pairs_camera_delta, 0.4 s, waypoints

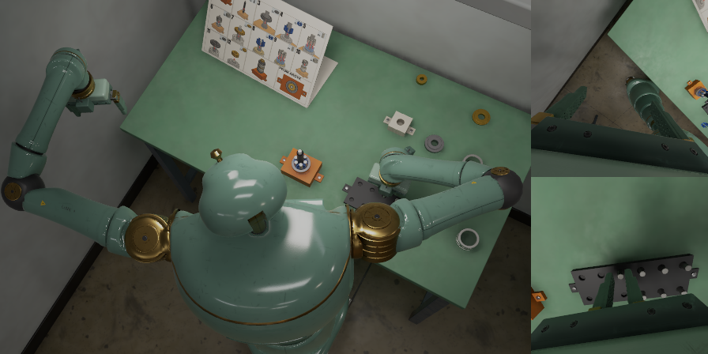R 354 38 1711, 9 33 94, 90 37 -21, 20. L -419 -170 1484, 9 33 94, 100 -3 -8, 110. Base. Camera 2548, -9 -33 -94

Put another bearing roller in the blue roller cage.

R: position x=+0 y=+6 z=+10 | L: position x=+0 y=+0 z=+0 | base forward=+0 left=+0 turn_left=+0.0
